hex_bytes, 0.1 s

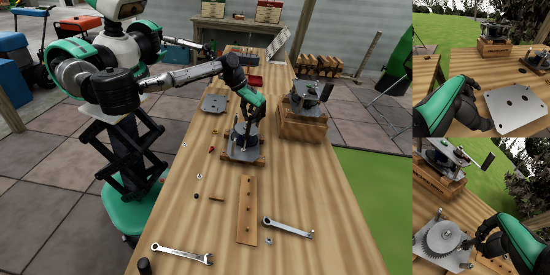R 181 405 633, 3 100 -1, 98 -3 -19, 7, tips 15 35 124, 24 57 125, 6 58 124, -10 43 56, -22 41 51. L 102 510 1185, -12 77 -63, -98 0 18, 51, tips 15 -1 124, 15 -92 126, 6 -44 75, -10 -40 66, -21 -39 59. Base. Camera 1447, 3 62 78, 100 -5 0

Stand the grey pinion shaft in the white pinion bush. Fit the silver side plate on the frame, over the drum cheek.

80380381E800800800FFF800800800800800800800800800800800800800800800800800800800800800777800800800800800800800800800800800800800800800800800800
